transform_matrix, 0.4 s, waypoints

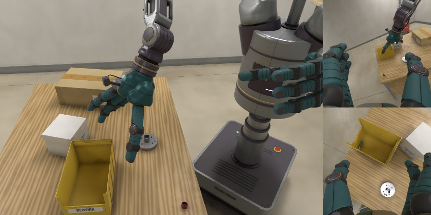R 868 -286 184, 51 -13 -85, -33 -94 -5, 202, tips 0 -118 233, 37 158 212, 0 116 235, -37 159 211. L 673 90 439, 65 -74 -18, -74 -56 -36, 202, tips 0 120 232, 37 -117 234, 0 -117 234, -37 -117 234. Camera 1273 207 767, -64 -47 -60, -60 80 2
right matrix: 0.797 -0.329 0.506 0.868 -0.308 -0.943 -0.129 -0.286 0.519 -0.053 -0.853 0.184; gripper: 0.202; thumb: 0.000 -0.118 0.233; index: 0.037 0.158 0.212; middle: 0.000 0.116 0.235; ring: -0.037 0.159 0.211
left matrix: -0.167 -0.742 0.649 0.673 -0.369 -0.563 -0.740 0.090 0.914 -0.363 -0.180 0.439; gripper: 0.202; thumb: 0.000 0.120 0.232; index: 0.037 -0.117 0.234; middle: 0.000 -0.117 0.234; ring: -0.037 -0.117 0.234

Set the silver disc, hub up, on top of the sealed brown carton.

right matrix: 0.794 -0.329 0.511 0.847 -0.295 -0.944 -0.150 -0.287 0.531 -0.032 -0.847 0.174; gripper: 0.186; thumb: 0.000 -0.107 0.232; index: 0.037 0.164 0.207; middle: 0.000 0.105 0.235; ring: -0.037 0.164 0.206
left matrix: -0.168 -0.742 0.649 0.673 -0.369 -0.563 -0.740 0.090 0.914 -0.364 -0.179 0.439
